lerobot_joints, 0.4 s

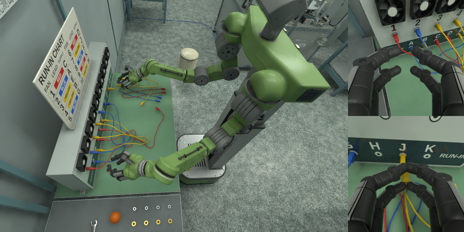R joints 5 -26 79 50 21 -58 95, 670 -229 93, 81 0 -59, 5 -100 5, 0, tips 18 -3 144, 18 6 145, -18 8 146, -18 -8 146. L joints 33 -20 94 40 70 -92 70, 619 349 217, 78 -28 -56, -34 -94 0, 15, tips 18 16 147, 18 -15 146, -18 -16 146, -18 16 146. Torso joints 697. Base. Camera 472 592 941, -13 -55 -82, -99 7 11
{"right_j1.pos": 5.0, "right_j2.pos": -26.2, "right_j3.pos": 79.4, "right_j4.pos": 49.6, "right_j5.pos": 21.0, "right_j6.pos": -57.5, "right_j7.pos": 94.7, "right_grip.pos": 0, "right_thumb_x.pos": 18.4, "right_thumb_y.pos": -3.2, "right_thumb_z.pos": 144.4, "right_index_x.pos": 18.4, "right_index_y.pos": 5.7, "right_index_z.pos": 144.9, "right_middle_x.pos": -18.4, "right_middle_y.pos": 7.6, "right_middle_z.pos": 146.1, "right_ring_x.pos": -18.4, "right_ring_y.pos": -7.8, "right_ring_z.pos": 146.0, "left_j1.pos": 33.0, "left_j2.pos": -19.6, "left_j3.pos": 94.4, "left_j4.pos": 39.8, "left_j5.pos": 70.3, "left_j6.pos": -92.5, "left_j7.pos": 69.6, "left_grip.pos": 12, "left_thumb_x.pos": 18.4, "left_thumb_y.pos": 15.7, "left_thumb_z.pos": 146.7, "left_index_x.pos": 18.4, "left_index_y.pos": -15.2, "left_index_z.pos": 146.4, "left_middle_x.pos": -18.4, "left_middle_y.pos": -15.7, "left_middle_z.pos": 146.4, "left_ring_x.pos": -18.4, "left_ring_y.pos": 15.5, "left_ring_z.pos": 146.4, "t1.pos": 696.8, "forward.pos": 0.0, "left.pos": 0.0, "turn_left.pos": 0.0}

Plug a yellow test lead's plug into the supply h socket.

{"right_j1.pos": -9.6, "right_j2.pos": -23.9, "right_j3.pos": 72.9, "right_j4.pos": 49.6, "right_j5.pos": -9.0, "right_j6.pos": -50.2, "right_j7.pos": 114.0, "right_grip.pos": 0, "right_thumb_x.pos": 18.4, "right_thumb_y.pos": 24.8, "right_thumb_z.pos": 123.4, "right_index_x.pos": 18.4, "right_index_y.pos": -35.3, "right_index_z.pos": 111.3, "right_middle_x.pos": -18.4, "right_middle_y.pos": -36.1, "right_middle_z.pos": 110.2, "right_ring_x.pos": -18.4, "right_ring_y.pos": 36.2, "right_ring_z.pos": 110.4, "left_j1.pos": 33.0, "left_j2.pos": -19.6, "left_j3.pos": 94.4, "left_j4.pos": 39.8, "left_j5.pos": 70.4, "left_j6.pos": -92.5, "left_j7.pos": 69.5, "left_grip.pos": 12, "left_thumb_x.pos": 18.4, "left_thumb_y.pos": 16.0, "left_thumb_z.pos": 147.0, "left_index_x.pos": 18.4, "left_index_y.pos": -15.3, "left_index_z.pos": 146.4, "left_middle_x.pos": -18.4, "left_middle_y.pos": -15.6, "left_middle_z.pos": 146.4, "left_ring_x.pos": -18.4, "left_ring_y.pos": 15.9, "left_ring_z.pos": 146.2, "t1.pos": 696.8, "forward.pos": 0.1, "left.pos": 0.0, "turn_left.pos": 0.0}
